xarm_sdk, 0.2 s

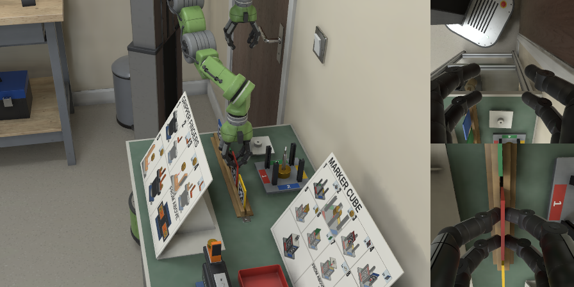R 347 -512 895, 0 0 -100, 87 50 0, 0, tips 19 -6 146, 18 8 146, -18 7 146, -18 -7 146. L 227 -37 1041, 0 0 -100, 88 47 0, 49, tips 18 33 146, 18 -33 146, -18 -33 146, -18 33 146. Base. Camera 697 -1882 2025, -23 76 -60, 95 30 2
right.set_servo_cartesian([347.2, -511.5, 894.9, -179.9, -0.1, 119.7])
right.set_gripper_position(0)
right.move_thumb(18.6, -5.9, 146.3)
right.move_index(18.4, 7.7, 146.3)
right.move_middle(-18.4, 6.8, 146.0)
right.move_ring(-18.4, -6.9, 145.7)
left.set_servo_cartesian([227.2, -37.2, 1041.3, -180.0, 0.0, 118.0])
left.set_gripper_position(333)
left.move_thumb(18.4, 32.6, 146.4)
left.move_index(18.4, -32.8, 146.4)
left.move_middle(-18.4, -32.8, 146.4)
left.move_ring(-18.4, 32.8, 146.4)
base.move(0.0, 0.0, 0.0)

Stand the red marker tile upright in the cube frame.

right.set_servo_cartesian([347.1, -512.3, 907.9, -179.9, -0.2, 119.7])
right.move_thumb(18.6, 16.1, 133.8)
right.move_index(18.4, -23.7, 126.7)
right.move_middle(-18.4, -22.9, 127.2)
right.move_ring(-18.4, 22.1, 127.5)
left.set_servo_cartesian([227.3, -37.0, 1041.3, -180.0, 0.0, 118.0])
left.move_thumb(18.4, 32.7, 146.4)
left.move_index(18.4, -33.1, 146.4)
left.move_middle(-18.4, -33.1, 146.4)
left.move_ring(-18.4, 33.1, 146.4)
